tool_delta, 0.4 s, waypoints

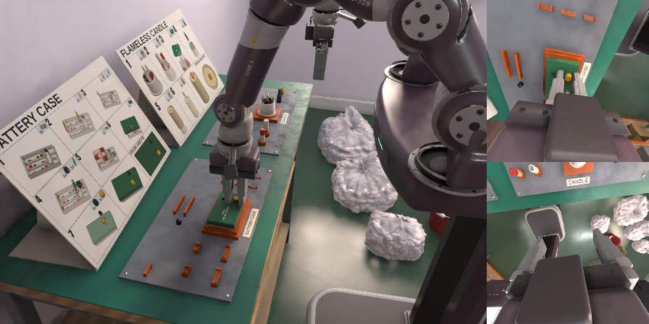R 209 419 1043, 0 100 0, 18 0 98, 94. L -15 566 671, 0 100 0, 97 0 -24, 19. Camera 1418, 0 58 82, 100 0 0

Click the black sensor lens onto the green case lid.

R500501500500500500500 L485471482501500500508
